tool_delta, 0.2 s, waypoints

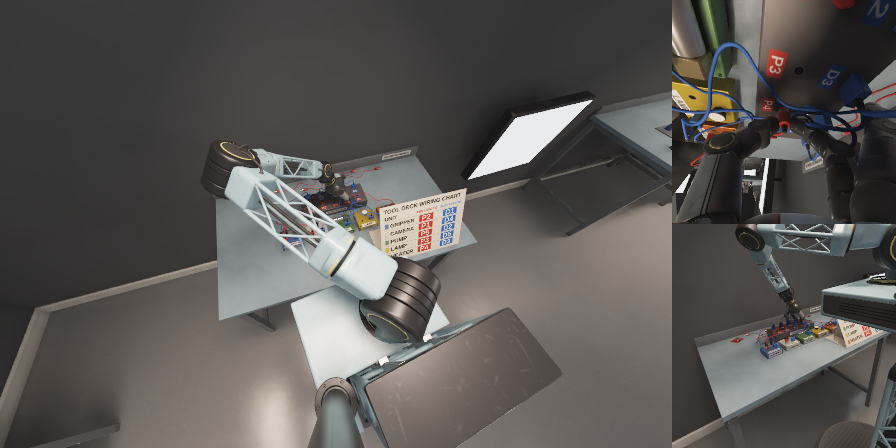R 52 938 776, 44 87 24, -48 -1 88, 10, tips 0 -17 176, 30 106 171, 0 16 178, -30 107 171. Camera 1887, 0 85 53, 100 0 0

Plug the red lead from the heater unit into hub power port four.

R501499501500500500513t500492500i500515489m500507500r500517487
